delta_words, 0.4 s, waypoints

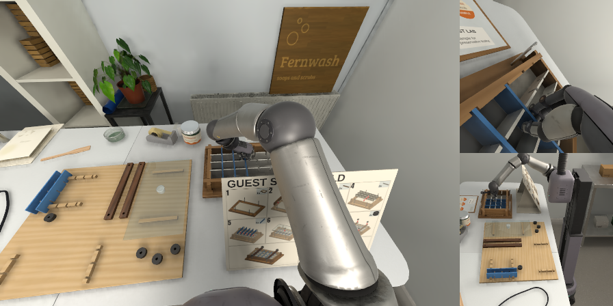R 63 504 411, 6 100 -2, 100 -6 7, 2, tips 12 31 105, 20 46 106, 5 46 105, -8 36 47. Base. Head -6 49. Camera 564, 0 75 66, 100 0 0

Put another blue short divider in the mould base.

R up 62 away 1 tipaway 0 open 17t500493499i500508500m500509500r500498506 B500500500
